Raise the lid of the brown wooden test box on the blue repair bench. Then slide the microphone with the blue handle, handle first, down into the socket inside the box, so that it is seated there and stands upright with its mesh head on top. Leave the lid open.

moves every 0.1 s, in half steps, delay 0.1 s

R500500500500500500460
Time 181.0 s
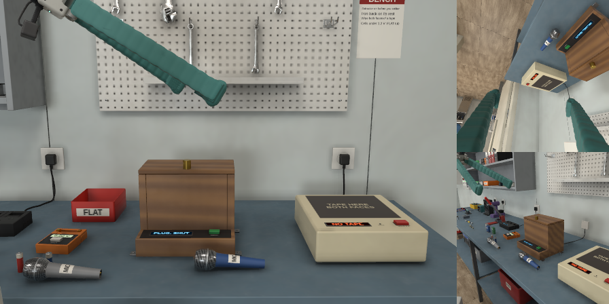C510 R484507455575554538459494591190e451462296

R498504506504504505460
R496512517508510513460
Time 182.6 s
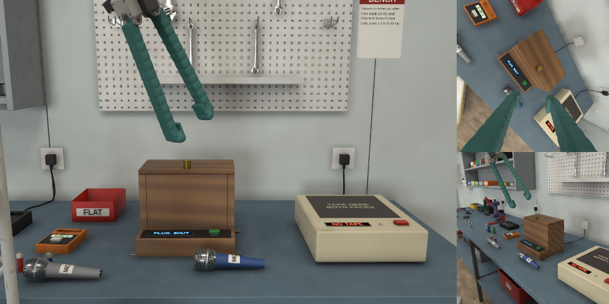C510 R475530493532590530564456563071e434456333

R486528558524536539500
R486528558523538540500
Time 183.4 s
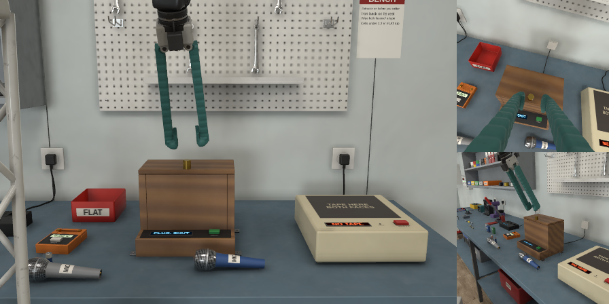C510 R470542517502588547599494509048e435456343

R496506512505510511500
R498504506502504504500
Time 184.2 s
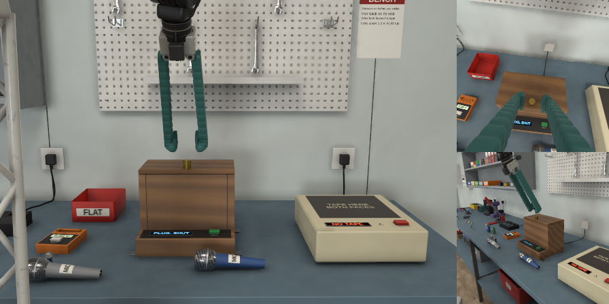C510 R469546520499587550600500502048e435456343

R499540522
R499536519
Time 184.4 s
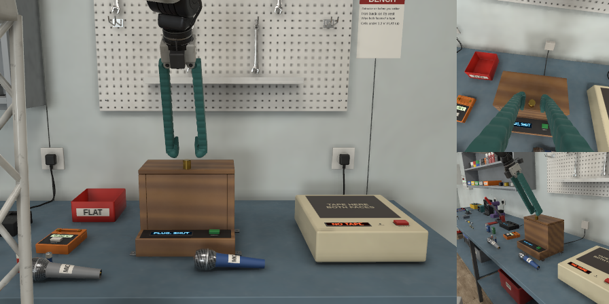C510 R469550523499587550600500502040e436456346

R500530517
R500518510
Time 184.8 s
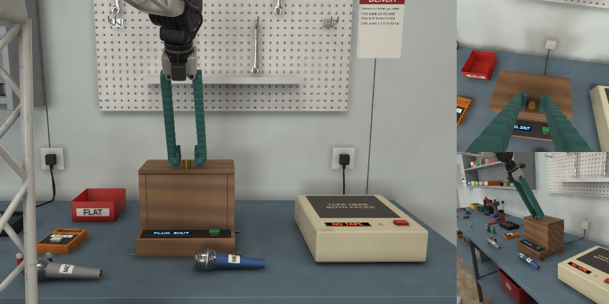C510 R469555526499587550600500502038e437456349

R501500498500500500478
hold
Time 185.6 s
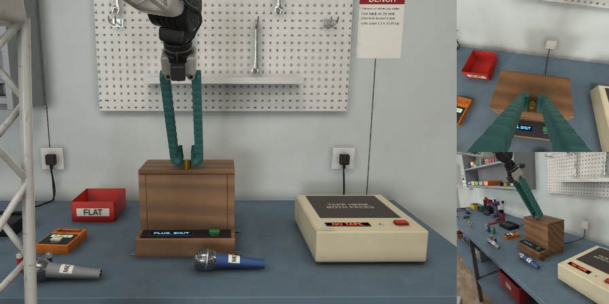C510 R469555526499587550600500502021e437456349

hold
hold
R503498500
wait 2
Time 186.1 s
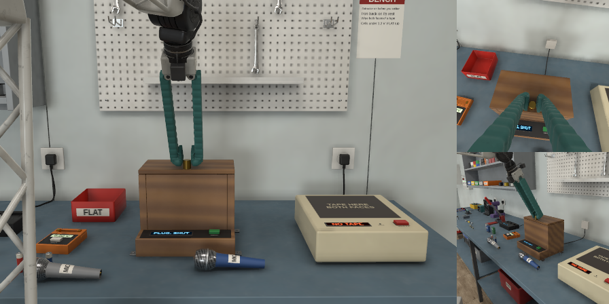C510 R469555526499587550600500502021e437456349

hold
R505488503
R504476508498500499500
R506466512497500500500
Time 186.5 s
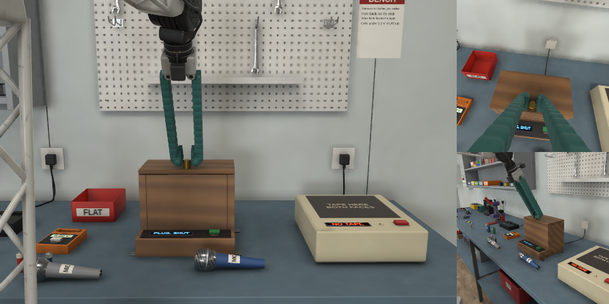C510 R469555526499587550600500502021e437456349

R504462515497500500500
R504458522498500499500
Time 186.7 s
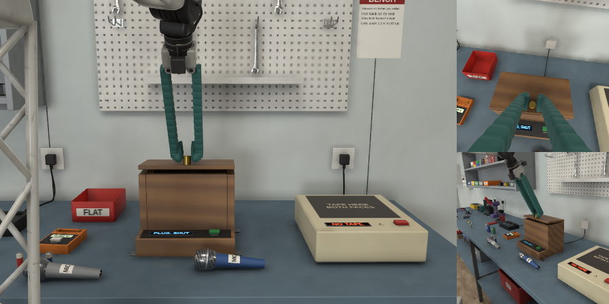C510 R469552527499588547600500502021e438456353

R503456527498500499500
R504452537496498499500
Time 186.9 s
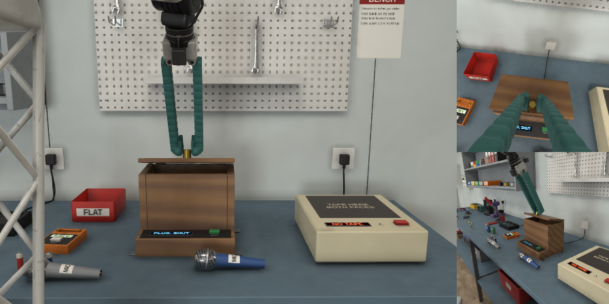C510 R469548529499589545600500502021e438457357

R503450544496498499500
R503452556496500499500
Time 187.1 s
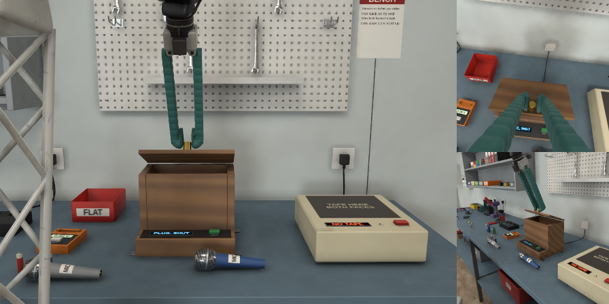C510 R469543532499591542600500503021e440457363

R504456564498500499500
R504464571496500499500
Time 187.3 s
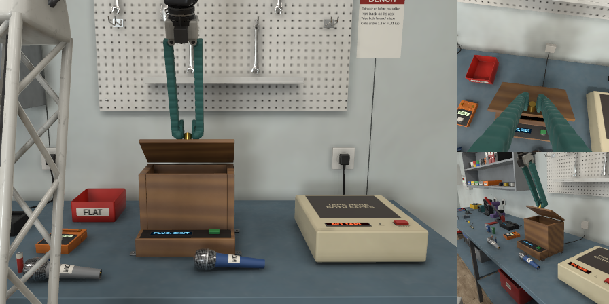C510 R468538537499593538600500503021e442459373

R503472573493500500500
R503482573493500500500
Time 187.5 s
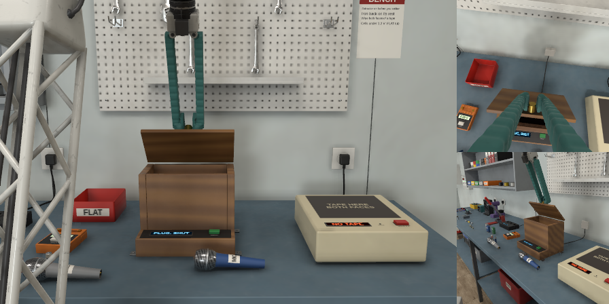C510 R468534544499593535600500503022e443461383

R502490570494500498500
R504498564494500498500
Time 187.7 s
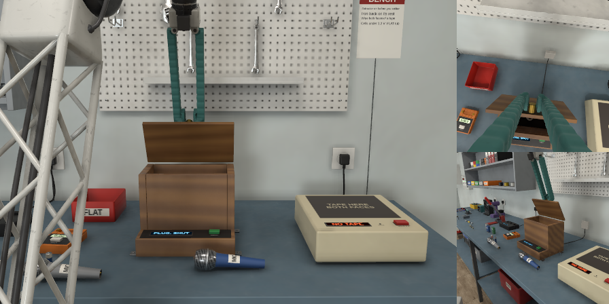C510 R468532551499595532600500502022e445465396

R504502557494500501500
R504504549494500501500
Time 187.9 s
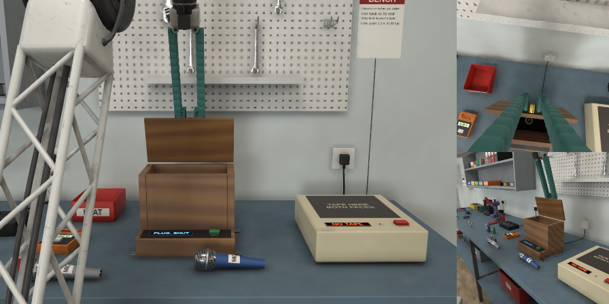C510 R468532558500596529600499502022e446469406

R506506541496500499500
R505506535497500498500
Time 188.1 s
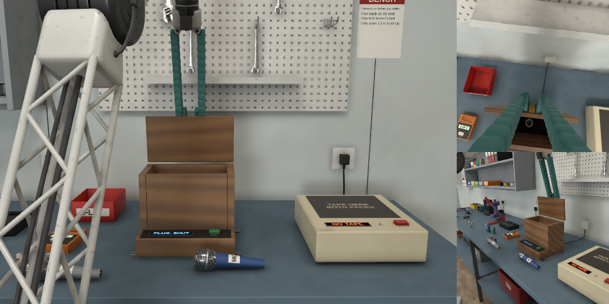C510 R468533563499596527600501502021e448473415

R505506528498500499525
R505502518
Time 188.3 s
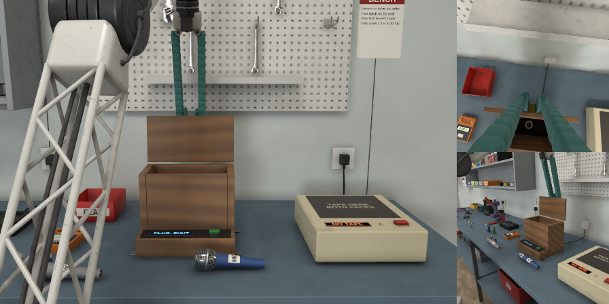C510 R468534567499597525600500502021e448476422

hold
hold
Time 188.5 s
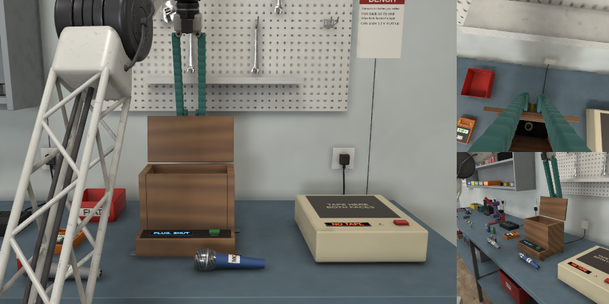C510 R468534569499597524600500502021e448478425

hold
hold
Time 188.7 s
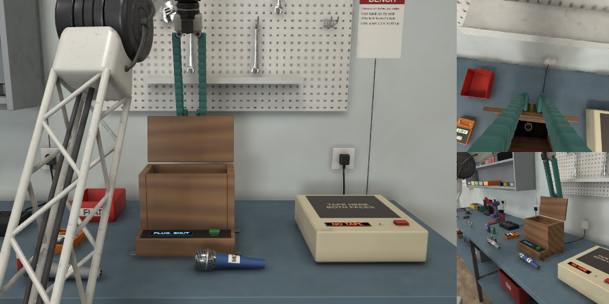C510 R468534569499597525600500502027e449478425

hold
R500500497
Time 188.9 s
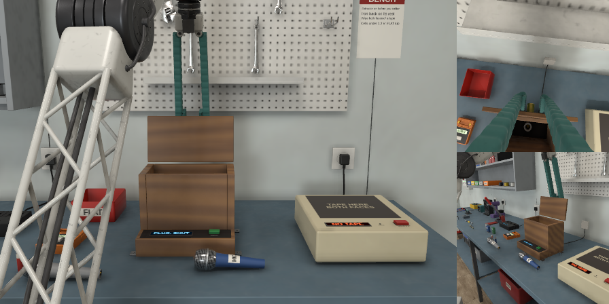C510 R469534569499597525600500502044e449478425

R498500499
hold
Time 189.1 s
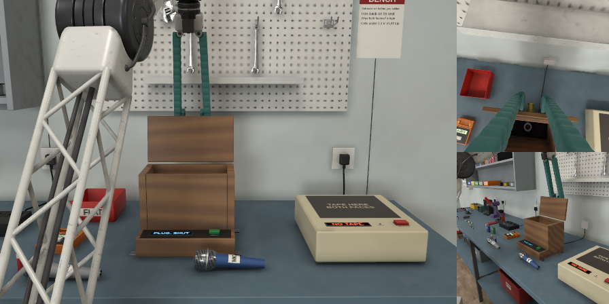C510 R469534569499597525600500502047e449478424

hold
hold
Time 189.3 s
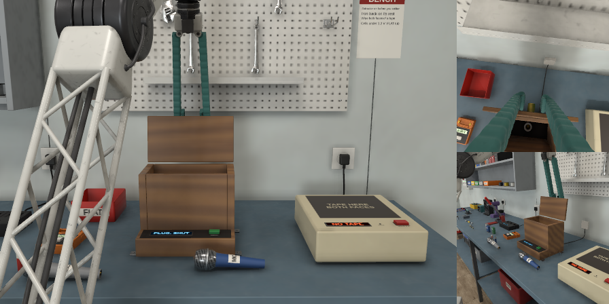C510 R468534569499597525600500502047e448478424

hold
hold
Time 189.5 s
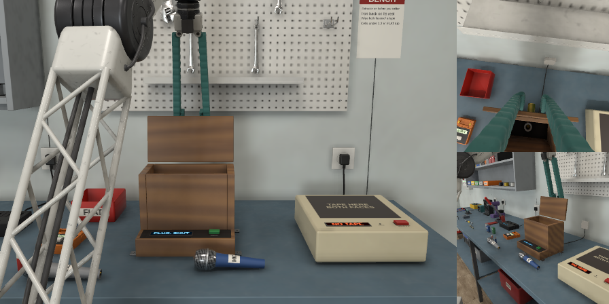C510 R468534569499597525600500502047e448478424

R503498500
R504496501
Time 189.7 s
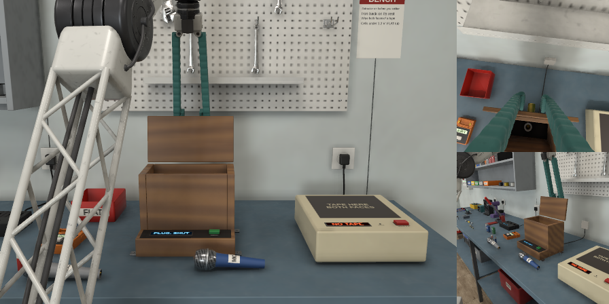C510 R468534569499597525600500502047e448478424

R503498500
hold
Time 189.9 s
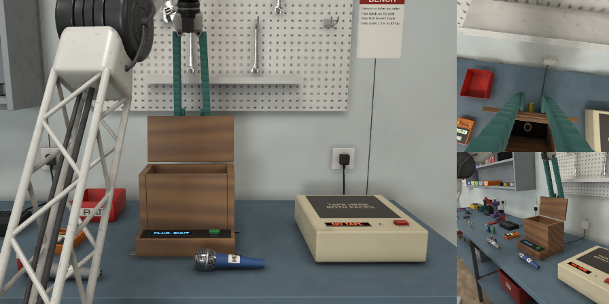C510 R469534569499597525600500502047e449478425

hold
hold
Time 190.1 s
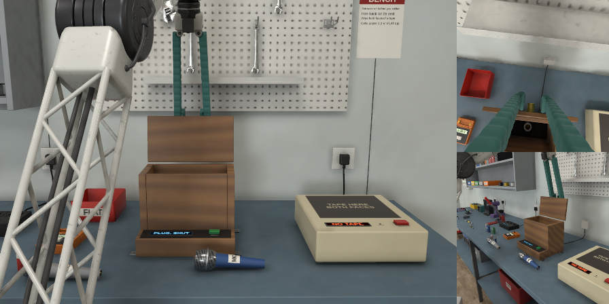C510 R469534569499597525600500502047e449478424

R501470498500500500510
R501440496501498498500
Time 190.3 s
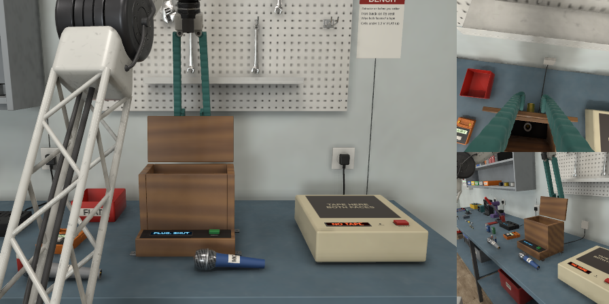C510 R469533569499597525600500502047e449478424

R503416485506494495500
R506414467511488488500
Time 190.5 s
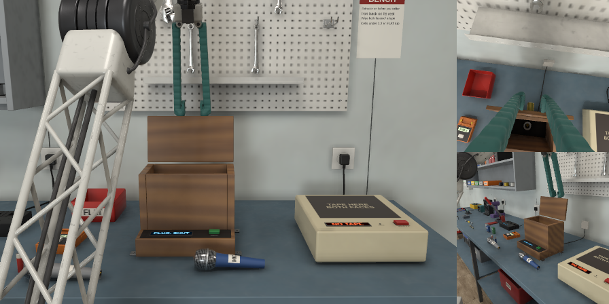C510 R469526568500597526600499504047e449479426

R511442432500478476500
R515484403486470464500
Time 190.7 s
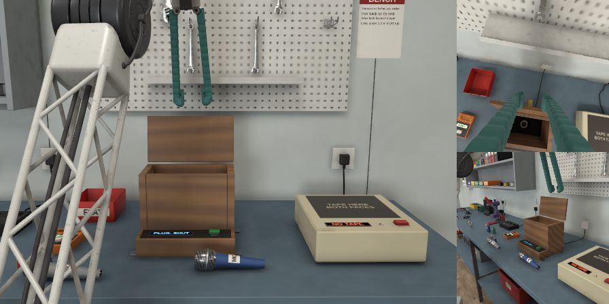C510 R470517564504596529599493509056e448477422

R519526396474468457500
R522542388468468455500
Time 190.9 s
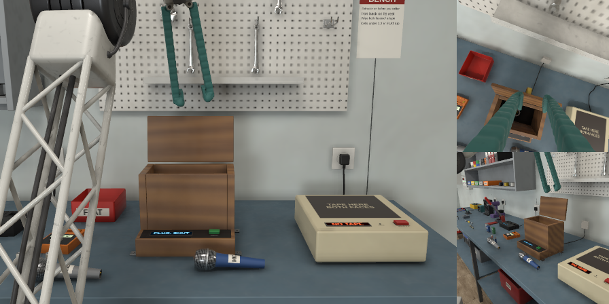C510 R471517553514596524596480521057e444472414

R523564394465468456500
R524568392464470458500
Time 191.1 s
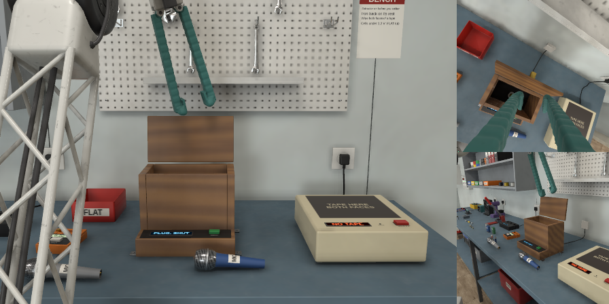C510 R474523542527595516588469535057e439469406

R524574397464470460500
R526578401463470462500
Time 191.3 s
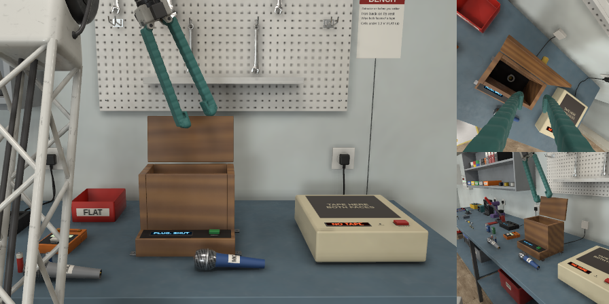C510 R476530531540591509578461549057e435466398

R526580401462470461500
R525582405460472462500
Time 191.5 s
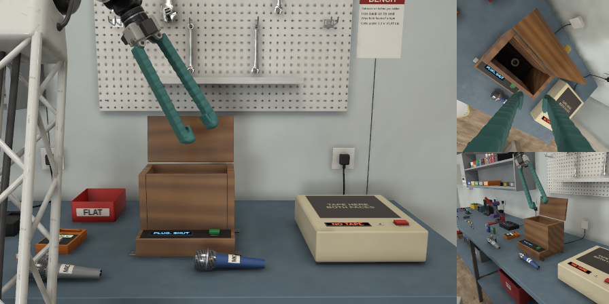C510 R479538520552585503566458562057e432463391

R524584410462472464500
R525588415461470465500
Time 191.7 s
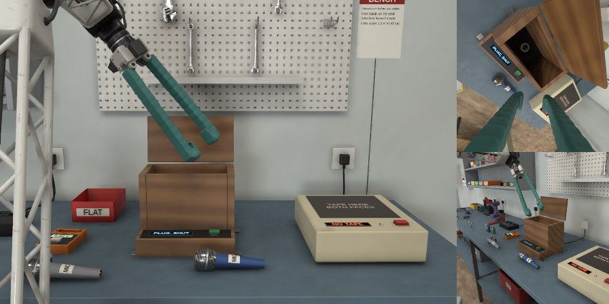C510 R482547510564577498552459575057e429462386

R524592421460470467500
R525598430460470470500
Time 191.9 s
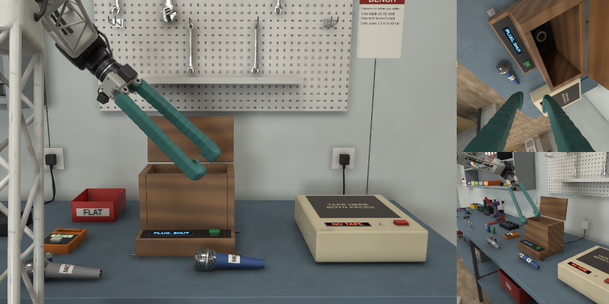C510 R484557501575566496537463585057e427461382

R528604439462470471500
R528608449462472474500
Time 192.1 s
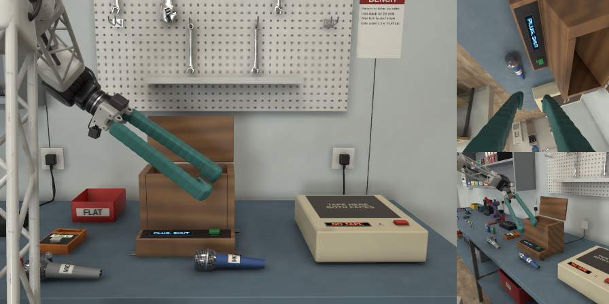C510 R487568494583556497522472593057e426461381

R528608461463474476500
R525600468466476479500
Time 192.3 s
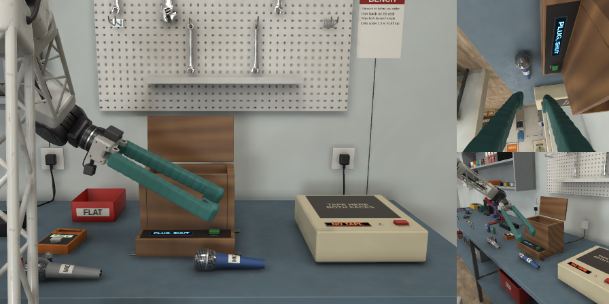C510 R490579489589545500509483598057e423461383

R519578477475482487500
R513552485483490493500
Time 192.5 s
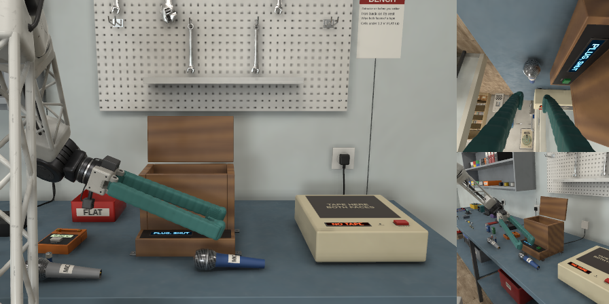C510 R492590486593537503499495600057e421463390

R509526491491496499500
R501510498496500502500
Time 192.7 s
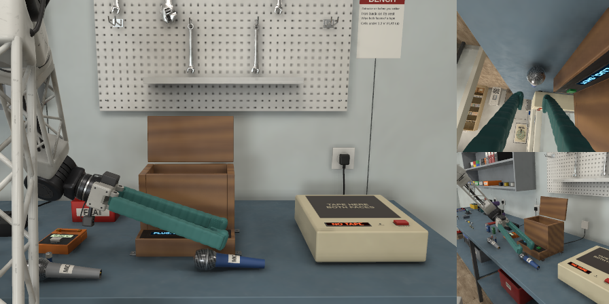C510 R494594485594534504495500600057e419465394

hold
hold
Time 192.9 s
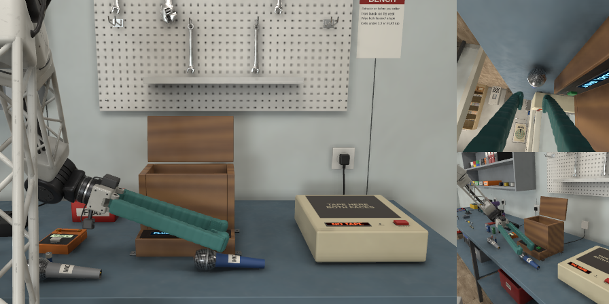C510 R494595485594535504495500600057e419465395

hold
hold
